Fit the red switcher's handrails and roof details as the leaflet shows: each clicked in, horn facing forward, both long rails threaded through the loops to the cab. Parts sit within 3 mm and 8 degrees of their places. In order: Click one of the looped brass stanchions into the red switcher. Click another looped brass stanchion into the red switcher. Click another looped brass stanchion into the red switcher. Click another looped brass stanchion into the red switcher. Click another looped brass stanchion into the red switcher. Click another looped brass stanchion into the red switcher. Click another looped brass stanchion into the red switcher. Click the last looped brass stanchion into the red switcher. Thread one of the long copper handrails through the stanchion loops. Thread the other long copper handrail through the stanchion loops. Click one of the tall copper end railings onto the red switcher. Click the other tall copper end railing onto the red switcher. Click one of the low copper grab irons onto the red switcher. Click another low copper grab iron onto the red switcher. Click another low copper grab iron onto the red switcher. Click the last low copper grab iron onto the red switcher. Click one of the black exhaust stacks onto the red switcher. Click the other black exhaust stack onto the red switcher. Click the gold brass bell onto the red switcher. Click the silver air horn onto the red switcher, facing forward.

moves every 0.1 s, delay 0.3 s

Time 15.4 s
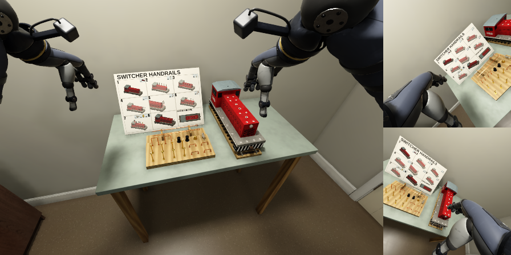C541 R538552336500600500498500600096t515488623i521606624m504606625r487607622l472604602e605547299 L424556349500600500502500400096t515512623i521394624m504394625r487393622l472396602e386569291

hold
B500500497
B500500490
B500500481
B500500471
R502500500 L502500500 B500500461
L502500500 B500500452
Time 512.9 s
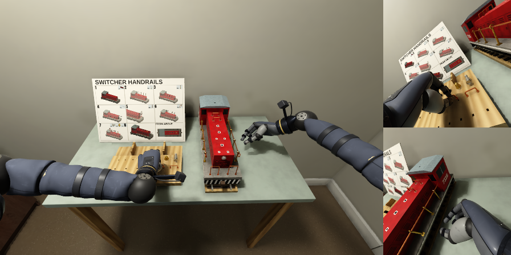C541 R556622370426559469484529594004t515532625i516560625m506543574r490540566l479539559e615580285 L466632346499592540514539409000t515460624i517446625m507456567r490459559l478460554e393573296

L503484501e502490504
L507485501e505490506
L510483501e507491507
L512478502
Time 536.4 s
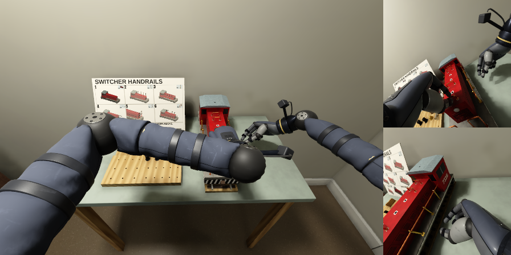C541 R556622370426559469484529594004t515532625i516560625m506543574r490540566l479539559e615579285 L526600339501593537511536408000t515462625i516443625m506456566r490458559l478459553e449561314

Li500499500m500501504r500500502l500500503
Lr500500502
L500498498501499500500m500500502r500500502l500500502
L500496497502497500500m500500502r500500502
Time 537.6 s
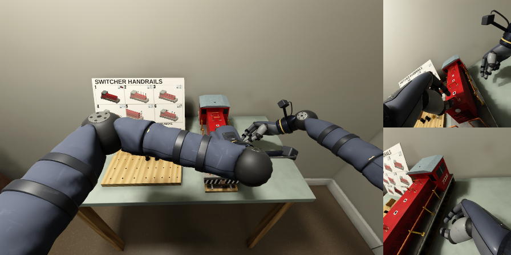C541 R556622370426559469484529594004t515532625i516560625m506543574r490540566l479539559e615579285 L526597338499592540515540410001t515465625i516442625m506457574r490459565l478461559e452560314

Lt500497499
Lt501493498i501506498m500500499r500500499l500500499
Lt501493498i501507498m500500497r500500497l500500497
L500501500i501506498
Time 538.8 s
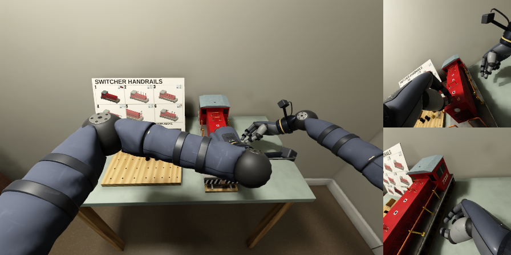C541 R556622370426559469484529594004t515532625i516560625m506543574r490540566l479539559e615579285 L526599338498591540515540410000t515457624i517448625m506456567r490459560l478460554e452561314

hold
L500504501
hold
hold
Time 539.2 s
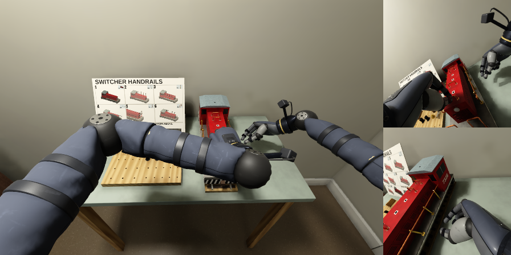C541 R556622370426559469484529594004t515532625i516560625m506543574r490540566l479539559e615579285 L526599339499591541516540410000t515456624i517448625m506456567r490459559l479460554e452561314

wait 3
L499502501
L499501501
L500499501
L500497500
L499495499e501494500
L499493498
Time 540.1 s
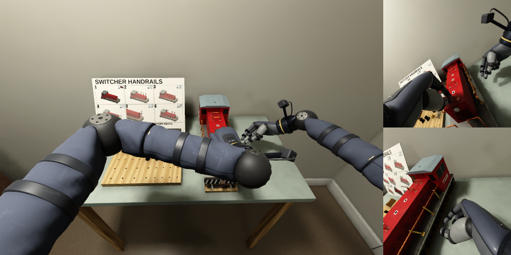C541 R556622370426559469484529594004t515532625i516560625m506543574r490540566l479539559e615579285 L526599338499591540515540410000t515456624i517448625m506456567r490459559l479460554e452561314

L499493497t500499499i500502499m500501501r500500501l500500501
L498494496t500505500i499496500m500501505r500500502l500500502
Lt500509500i499492500m500501507r500503504l501502503
Lm500500506r500502504l501502503
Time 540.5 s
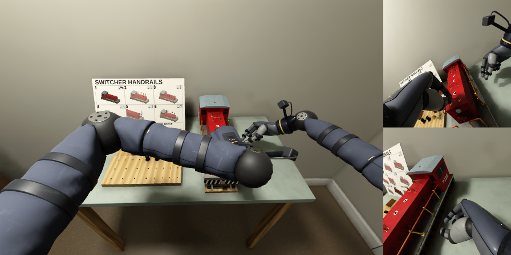C541 R556622370426559469484529594004t515532625i516560625m506543574r490540566l479539559e615580285 L525597338499591540515540410000t515457624i517448625m506456567r490459559l478460554e452560314

Lm500500502l501501503
Lm500500501r500500502l500500502
hold
Lr500499501l500500501
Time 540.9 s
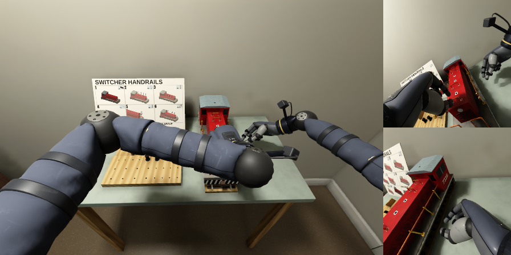C541 R556622370426559469484529594004t515532625i516560625m506543574r490540566l479539559e615580285 L525596337498592540515540410001t515465624i516441625m506457574r490461564l479462558e451559314

Lr500499501
hold
Lt500505500i499495500
L497499500499502501500t500507500i499493500
L493498501498504501500
L490497503498505501500i500497500
L488497504498506502500
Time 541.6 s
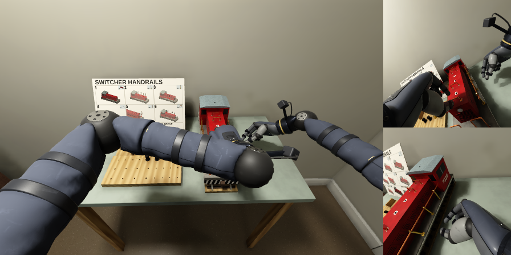C541 R556622370426559469484529594004t515532625i516560625m506543574r490540566l479539559e615580285 L525596337498592540514540409007t515469624i515437625m506457574r490460566l479461559e450559314

L486497504497507503500
L484496504496508503500
L483496505496509503500
L482496506496510503500e469491498
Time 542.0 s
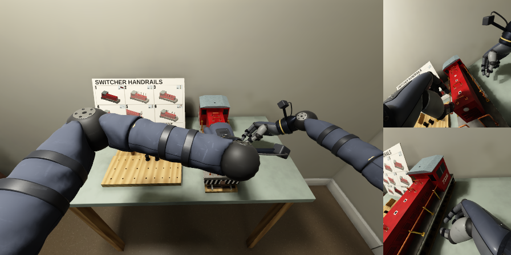C541 R556622370426559469484529594004t515532625i516560625m506543574r490540566l479539559e615580285 L520595338499593537505537407011t515472624i515434625m506457574r490460566l479461559e442558314

Re500500500 L480498507496511504500e466491496
L476500508496512504500e463494493
Re500501500 L471508509495512504500e458500490
L466513511495512504500
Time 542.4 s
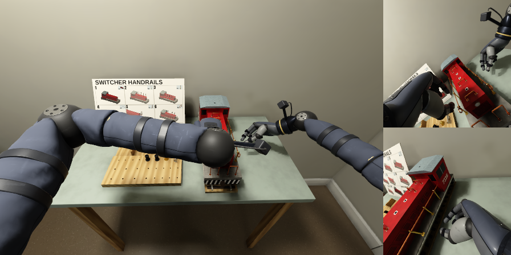C541 R556622370426559469484529594004t515532625i516560625m506543574r490540566l479539559e615579285 L511594341499595530487530406012t515472624i515434625m506457574r490460566l479461559e429554314

L463518512495512504500
L463520512495512504500
L463518513495513504500
L463518513495513504500e463500479
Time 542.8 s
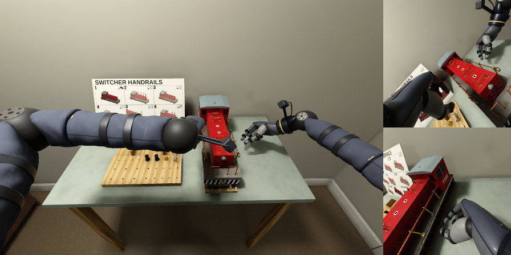C541 R556622370426559469484529594004t515532625i516560625m506543574r490540566l479539559e615580285 L498599345498597524470523407012t515472624i515434625m506457574r490460566l479461559e410556308

L464519512495512504500
L466520512495511504500
L470523512496509503500
L473525511497508503500
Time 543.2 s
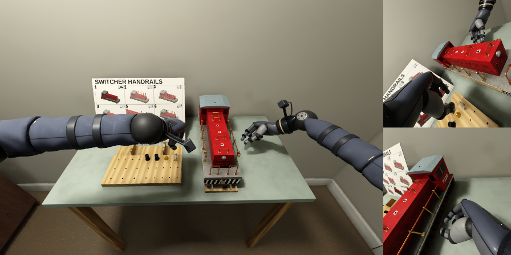C541 R556621370426559469484529594004t515532625i516560625m506543574r490540566l479539559e615579285 L482606350495598518452513413012t515472624i515434625m506457574r490460566l479461559e394556299

L474525509497507503500
L475524509497507502500e489503490
L478523508498506502500e493502493
L481521507498505502500
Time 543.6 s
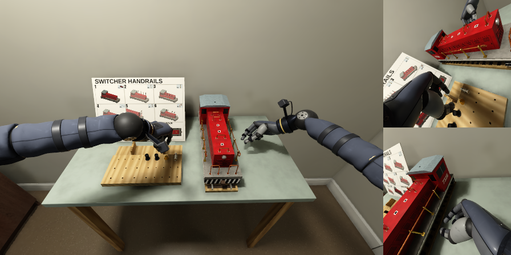C541 R556621370426559469484529594004t515532625i516560625m506543574r490540566l479539559e615579285 L468618355492599513440505420012t515472624i515434625m506457574r490460566l479461559e387558293

L488518504499504501500
L495513503
L498512501
L500511500
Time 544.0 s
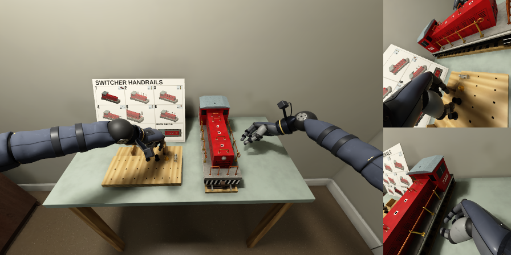C541 R556623370426559469484529594004t515532625i516560625m506543574r490540566l479539559e615580285 L462627358491599511434502425012t515472624i515434625m506457574r490460566l479461559e385561291

L500510499
L500508499
L500506499
L500504500
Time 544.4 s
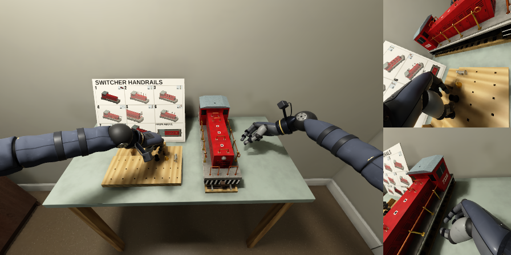C541 R556623370426559469484529594004t515532625i516560625m506543574r490540566l479539559e615580285 L462632358491599511434503425012t515472624i515434625m506457574r490460566l479461559e385564291

L500503500
hold
hold
hold
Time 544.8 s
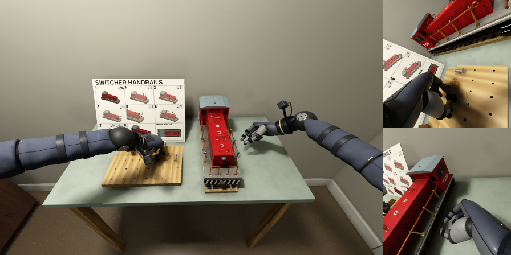C541 R556623370426559469484529594004t515532625i516560625m506543574r490540566l479539559e615580285 L461634358491599511434503425012t515472624i515434625m506457574r490460566l479461559e385565291

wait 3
L501499500
Lt500497500i500503500
L501500500t500496500i500504500
Lt500496500
Lt500497500i500504500
Lt500497500i500504500
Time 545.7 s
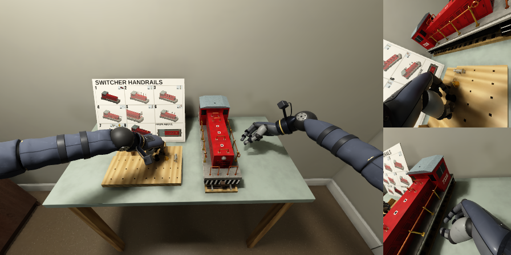C541 R556623370426559469484529594004t515532625i516560625m506543574r490540566l479539559e615580285 L462634358491599511434503425008t515470624i515437625m506457574r490460566l479461559e386565291

Lt500497500i500504500
Lt500501500i500501500
Lt501496499i501504499m500500499l500499500
Lt501492497i501508497m500500497r500500497l500499498
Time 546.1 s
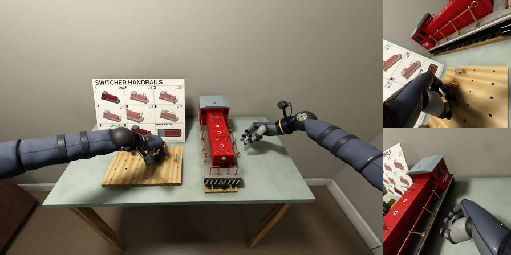C541 R556623370426559469484529594004t515532625i516560625m506543574r490540566l479539559e615580285 L462634358491599511434503425004t515467624i515440626m506457574r490460566l479461559e386565291

Lt501489496i502510496l501500497
Lt501490497m500500497r500500497l501500497
Lt501490497i502510497m500500497r500500497l501500498
Lt501494499i501506499m500500497r500500497l500500498
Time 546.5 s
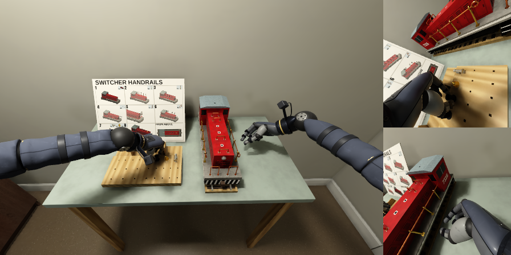C541 R556623370426559469484529594004t515532625i516560625m506543574r490540566l479539559e615580285 L462634358491599511434503425002t515466624i516441625m506457572r490460563l479461558e386565291

Lt501496499i500503499m500500497r500500497l500500498
Li500504499m500500497r500499498l500499498
hold
Lr499498499
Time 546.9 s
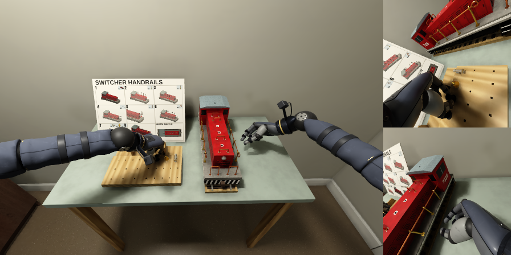C541 R556623370426559469484529594004t515532625i516560625m506543574r490540566l479539559e615580285 L462634358491599511434503425003t515467624i516441625m507456568r491460560l479461555e386565291

hold
L500499500
L500498500
L500496500
L500495500
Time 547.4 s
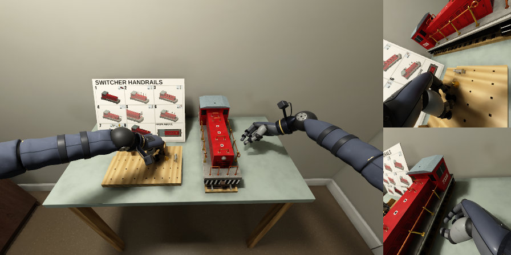C541 R556623370426559469484529594004t515532625i516560625m506543574r490540566l479539559e615580285 L462634358491599511434503425003t515467624i516441625m507456566r490458559l479460553e386565291

L500494500
L500493500
L500491499
L500488499
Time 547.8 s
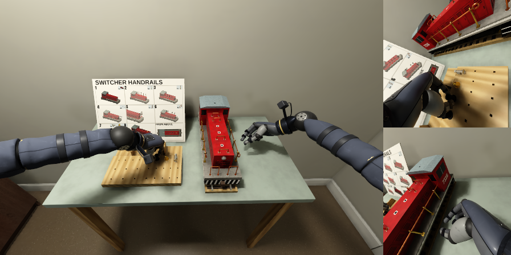C541 R556623370426559469484529594004t515532625i516560625m506543574r490540566l479539559e615580285 L462632358491599511434503425003t515467624i516441625m507456566r490458559l479460553e385564291

L500485500
L500483500
L503484501e502489503
L507486502499500500500
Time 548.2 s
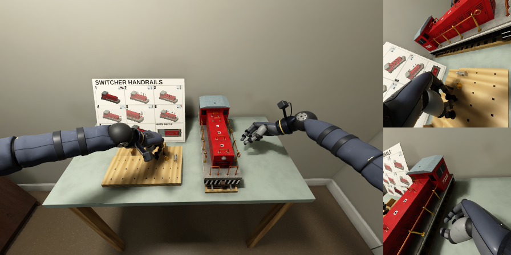C541 R556623370426559469484529594004t515532625i516560625m506543574r490540566l479539559e615580285 L462628358491599511434503425003t515467624i516441625m507456566r490458559l479460553e385562291

L511484503
L513482504
L516479504
L517475505
